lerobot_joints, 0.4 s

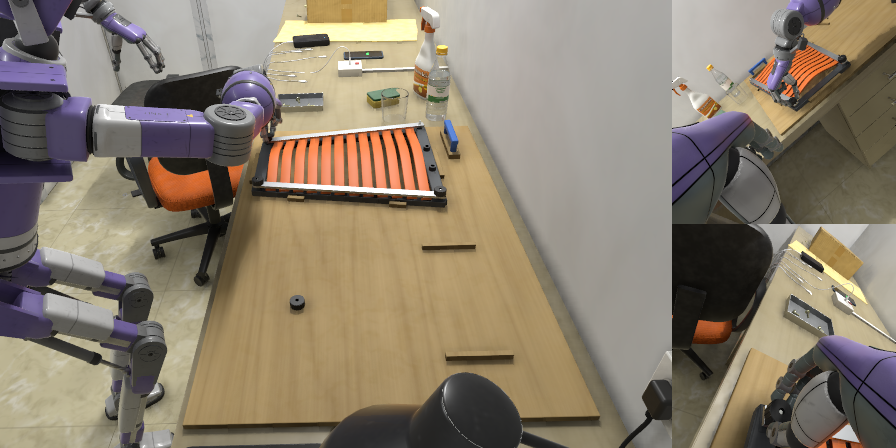R joints 107 12 -86 81 64 -53 19, 564 120 825, 0 1 -100, 59 80 1, 18, tips 15 29 124, 24 63 126, 6 63 125, -10 41 65. L joints 98 127 -62 135 124 -53 -30, 297 362 984, 0 1 -100, -83 56 0, 96, tips 15 12 123, 21 -106 124, 4 -106 125, -13 -107 122. Torso joints 347. Base. Camera 192 -1105 1479, 33 72 -61, 90 -44 -3
{"right_j1.pos": 107.0, "right_j2.pos": 12.5, "right_j3.pos": -85.5, "right_j4.pos": 81.4, "right_j5.pos": 64.1, "right_j6.pos": -53.0, "right_j7.pos": 18.8, "right_grip.pos": 19, "right_thumb_x.pos": 14.5, "right_thumb_y.pos": 29.2, "right_thumb_z.pos": 124.1, "right_index_x.pos": 24.5, "right_index_y.pos": 62.5, "right_index_z.pos": 125.6, "right_middle_x.pos": 6.1, "right_middle_y.pos": 62.8, "right_middle_z.pos": 124.9, "right_ring_x.pos": -9.9, "right_ring_y.pos": 40.5, "right_ring_z.pos": 64.5, "left_j1.pos": 98.2, "left_j2.pos": 127.5, "left_j3.pos": -61.8, "left_j4.pos": 134.9, "left_j5.pos": 123.6, "left_j6.pos": -52.9, "left_j7.pos": -30.3, "left_grip.pos": 100, "left_thumb_x.pos": 15.1, "left_thumb_y.pos": 12.0, "left_thumb_z.pos": 123.1, "left_index_x.pos": 21.1, "left_index_y.pos": -105.7, "left_index_z.pos": 124.2, "left_middle_x.pos": 4.0, "left_middle_y.pos": -106.2, "left_middle_z.pos": 125.3, "left_ring_x.pos": -12.5, "left_ring_y.pos": -106.9, "left_ring_z.pos": 121.6, "t1.pos": 347.1, "forward.pos": 0.0, "left.pos": 0.0, "turn_left.pos": 0.0}

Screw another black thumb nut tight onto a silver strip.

{"right_j1.pos": 106.0, "right_j2.pos": 10.9, "right_j3.pos": -85.6, "right_j4.pos": 85.8, "right_j5.pos": 48.5, "right_j6.pos": -62.0, "right_j7.pos": 45.8, "right_grip.pos": 3, "right_thumb_x.pos": 18.7, "right_thumb_y.pos": 63.7, "right_thumb_z.pos": 109.4, "right_index_x.pos": 21.1, "right_index_y.pos": 43.9, "right_index_z.pos": 118.6, "right_middle_x.pos": 5.7, "right_middle_y.pos": 46.7, "right_middle_z.pos": 117.9, "right_ring_x.pos": -9.9, "right_ring_y.pos": 40.5, "right_ring_z.pos": 60.3, "left_j1.pos": 98.1, "left_j2.pos": 127.4, "left_j3.pos": -61.8, "left_j4.pos": 134.9, "left_j5.pos": 123.5, "left_j6.pos": -52.9, "left_j7.pos": -30.2, "left_grip.pos": 100, "left_thumb_x.pos": 15.0, "left_thumb_y.pos": 12.0, "left_thumb_z.pos": 123.1, "left_index_x.pos": 21.1, "left_index_y.pos": -105.7, "left_index_z.pos": 124.2, "left_middle_x.pos": 4.0, "left_middle_y.pos": -106.2, "left_middle_z.pos": 125.3, "left_ring_x.pos": -12.5, "left_ring_y.pos": -106.9, "left_ring_z.pos": 121.5, "t1.pos": 347.1, "forward.pos": -0.1, "left.pos": 0.1, "turn_left.pos": 0.0}
